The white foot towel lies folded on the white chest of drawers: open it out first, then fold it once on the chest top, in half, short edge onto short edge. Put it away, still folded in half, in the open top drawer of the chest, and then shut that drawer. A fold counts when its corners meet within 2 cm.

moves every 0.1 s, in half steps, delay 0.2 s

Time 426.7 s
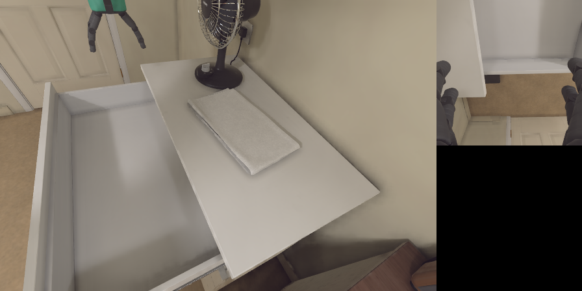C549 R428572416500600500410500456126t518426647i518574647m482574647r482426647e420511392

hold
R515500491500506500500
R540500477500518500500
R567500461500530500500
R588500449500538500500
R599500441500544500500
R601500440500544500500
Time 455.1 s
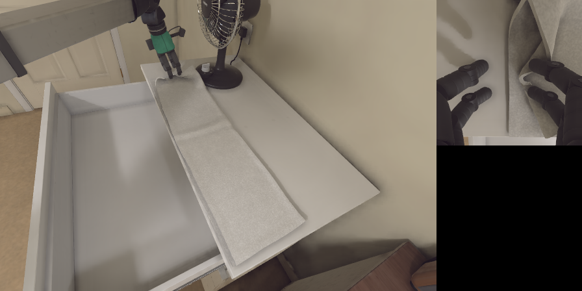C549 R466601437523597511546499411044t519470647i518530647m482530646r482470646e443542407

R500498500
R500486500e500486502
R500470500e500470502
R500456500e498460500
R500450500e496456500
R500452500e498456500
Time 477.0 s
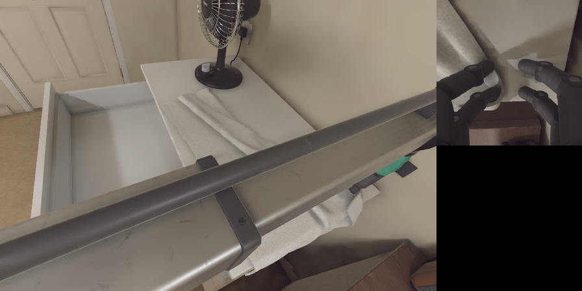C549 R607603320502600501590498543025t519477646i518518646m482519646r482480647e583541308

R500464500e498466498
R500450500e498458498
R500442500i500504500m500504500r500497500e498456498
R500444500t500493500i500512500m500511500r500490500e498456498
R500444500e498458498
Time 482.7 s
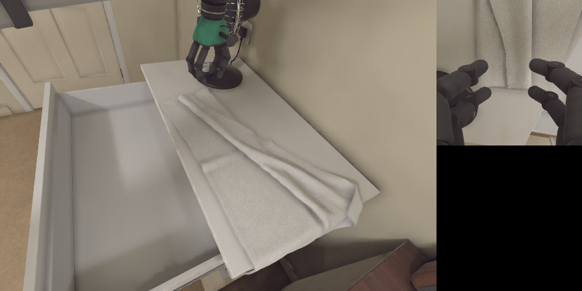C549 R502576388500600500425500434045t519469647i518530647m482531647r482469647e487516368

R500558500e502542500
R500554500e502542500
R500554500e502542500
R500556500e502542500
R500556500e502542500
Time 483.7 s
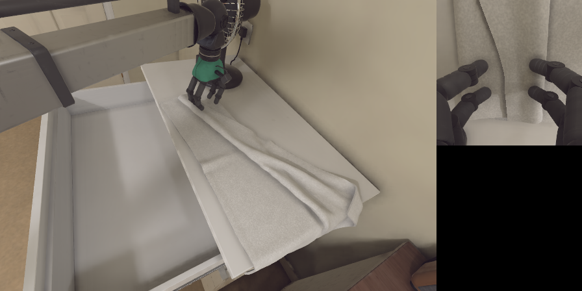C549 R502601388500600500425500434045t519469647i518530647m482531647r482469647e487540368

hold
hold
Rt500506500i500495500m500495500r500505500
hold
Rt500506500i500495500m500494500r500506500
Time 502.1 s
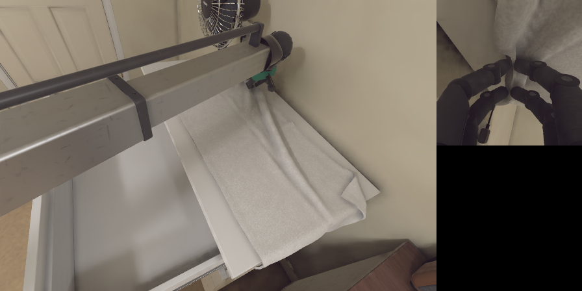C549 R549598431502578562410529467002t518495648i518512647m482509646r482491648e531550375

R509492519
R502498506502500498500
hold
hold
hold
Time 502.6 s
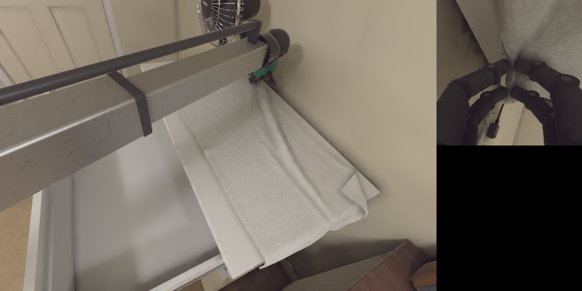C549 R552596436507575566411534470002t518495648i518512647m482508646r482491648e531550377

R500506502e500508500
R500518502e500520500
R500528500e500528500
R500528500e500526500
hold
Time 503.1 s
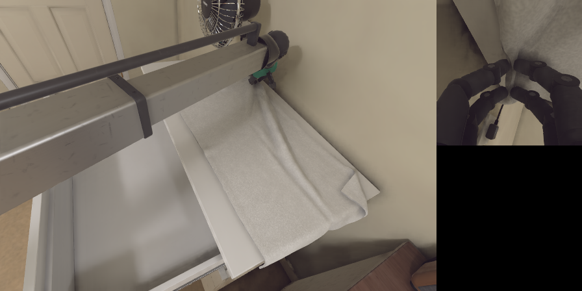C549 R552599436507575566411535470002t518495648i518512647m482508646r482491648e531553377

hold
hold
hold
hold
Rt500512494i500484493m500486494
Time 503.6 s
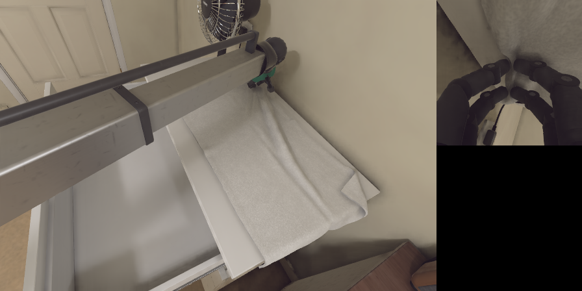C549 R552601436507575566411535470002t518495648i518512647m482508646r482491648e531555377

Rt500503497i500493496m500495497r500507496
Rt500487499i500506499m500510500r500491499
Rt500479499i500515500m500519501r500482499
Rt500479500i500517501m500520501r500480500
Rt500488499i500514500m500513500r500487500
R500502500t500496500i500512501m500505500r500495500
Ri500511501m500501500
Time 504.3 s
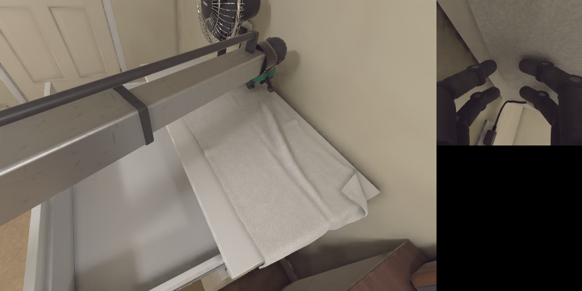C549 R552601436507575566411535470032t518473647i518521646m482526647r482474647e531555377

Ri500511502
Ri500511502
Ri500512502
hold
Ri500513503
Ri500513503
Ri500514503
hold
Ri500515503
R498502500
R498492500i500516504e498490500
R500476502i500517504e498472500
R500460502e500462500
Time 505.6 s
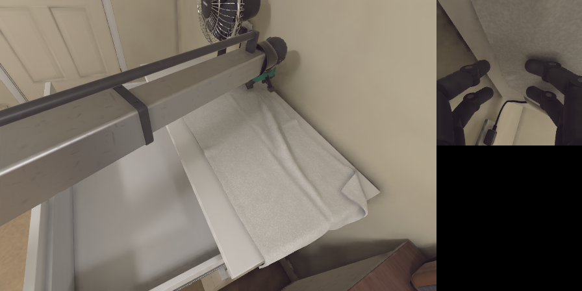C549 R552601436507575566411535470039t518471647i518526646m482528647r482472647e531554377

R500456500i500504500e500458500
R500466500i500491498e500468500
R500486500i500488498e500484500
Ri500490498
Ri500494499
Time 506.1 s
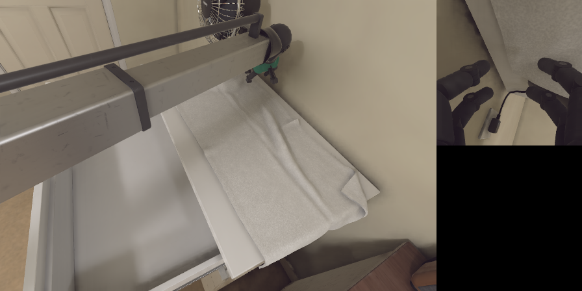C549 R552592436507575566411535470049t518471647i518536648m482528647r482472647e531545377

hold
hold
R500496500
R500484500e500484500
R500466500e500468500
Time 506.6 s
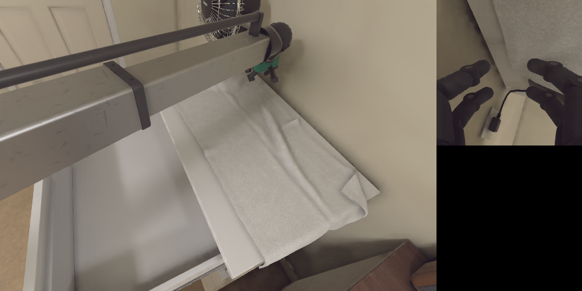C549 R552592436507575566411535470041t518471647i518528647m482528647r482472647e530545377

R500454500e500458498
R500448500e500456496
R500450500e500456496
R500456500e500458500
R500470500e502466504
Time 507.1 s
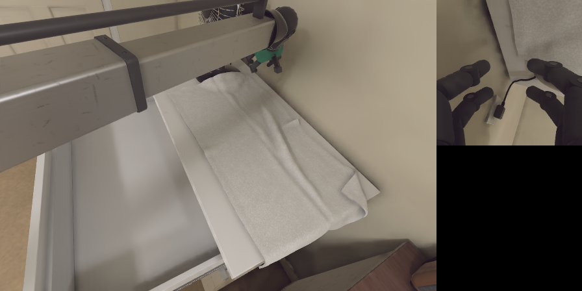C549 R552580436507574566411535470041t518471647i518528647m482528647r482472647e530534376

hold
hold
R508512475494508506500
R516520443485516511500
R525526412479524516500
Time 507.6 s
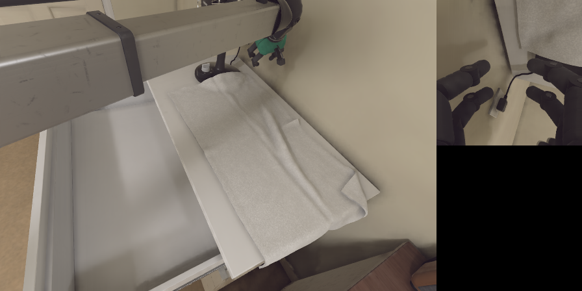C549 R552577433507577564410533471041t518471647i518528647m482528647r482472647e531530376

R532530392476532520500
R535530384476536522500
R537526383476538520500
R539522381478540520500
R539518383481540519500
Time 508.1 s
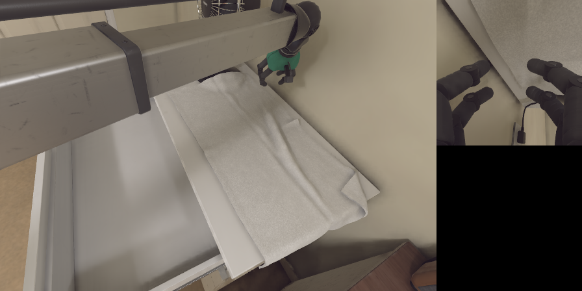C549 R561585404508589544401511496041t518471647i518528647m482528647r482472647e538530359

R541518383481540517500
R539516383481542517500
R541512381481544515500
R541510383481544513500
R541508383483546513500
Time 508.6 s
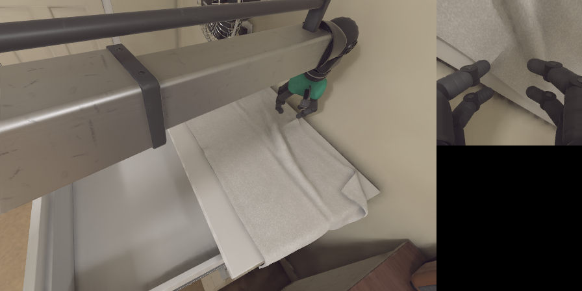C549 R573590370507597524406498535041t518471647i518528647m482528647r482472647e549530340

R543506381485546511500
R545506381485546511500
R545504383485546509500
R545502383485548509500
R543502387487548507500
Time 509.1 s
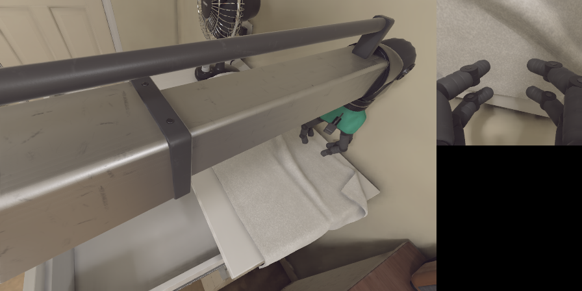C549 R585591336504600508431497573041t518471647i518528647m482528647r482472647e562530318

R535502410492538505500
R525500438494524504500
R512500469496512502500
hold
R500500502
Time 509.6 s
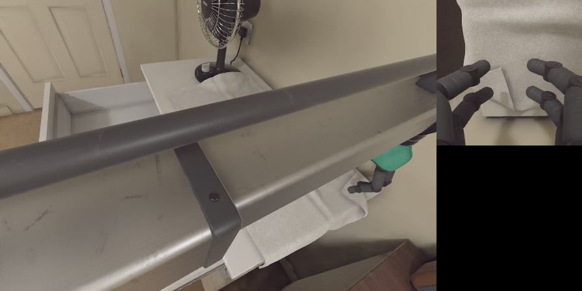C549 R593592315500600500457500590041t518471647i518528647m482528647r482472647e571530303

hold
R500498500500496500500
R494500500500482500500
R488500501500464500500
R484500503500446500500
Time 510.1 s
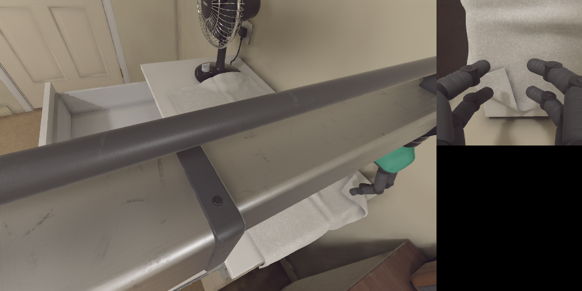C549 R593592315500600500451500587041t518471647i518528647m482528647r482472647e571530303

R480500500500432500500
R478500498500426500500
R478500500500428500500
R484500501500442500500
R488500499500460500500
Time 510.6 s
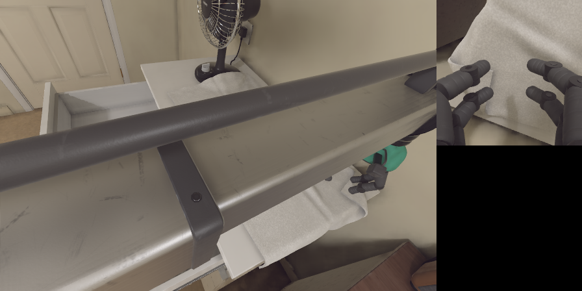C549 R587592315500600500409500542041t518471647i518528647m482528647r482472647e565530303

R494500500500480500500
hold
hold
hold
R500510500e502510498
R500528500e502528498
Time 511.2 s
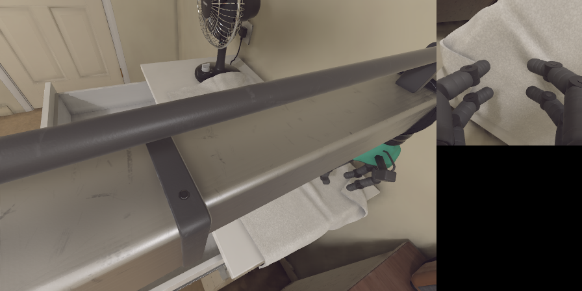C549 R586592315500600500403500525041t518471647i518528647m482528647r482472647e563530303

R500542500e502540498
R500548500e502544498
R500544500e502544498
R500532500e502532498
R500514500e502514498
